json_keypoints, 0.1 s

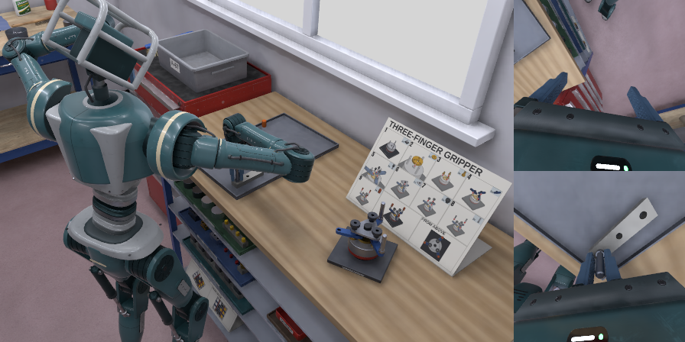R 344 -212 42, 0 0 -100, 57 -82 0, 19. L 330 249 297, 0 0 -100, -42 91 0, 110. Base. Camera -762 -862 1023, 71 37 -60, 45 -89 -1
{"right": {"points": [344.9, -211.5, 162.2, 333.5, -195.7, 42.3, 355.4, -227.4, 42.2]}, "left": {"points": [330.0, 248.5, 417.0, 303.0, 307.4, 296.9, 357.8, 189.6, 297.1]}, "base": [0.0, 0.0, 0.000]}

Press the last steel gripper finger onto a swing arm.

{"right": {"points": [344.8, -211.4, 162.4, 338.7, -203.2, 42.4, 350.2, -219.7, 42.3]}, "base": [0.1, 0.1, 0.000]}
